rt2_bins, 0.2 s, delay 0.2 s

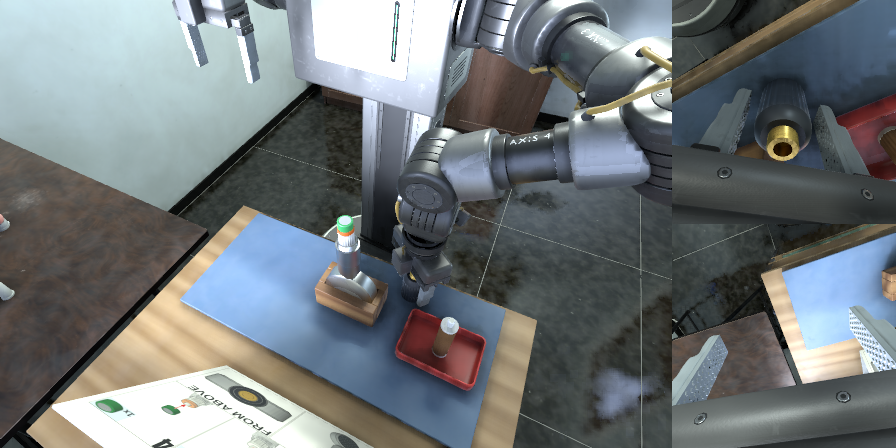R 370 -112 356, 0 0 -100, 0 100 0, 110. L 390 277 39, -1 0 -100, 57 82 0, 57. Camera 761 380 623, -54 -40 -74, -55 83 -4

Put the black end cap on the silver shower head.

0 128 128 128 128 128 128 0 128 128 128 128 128 128 122
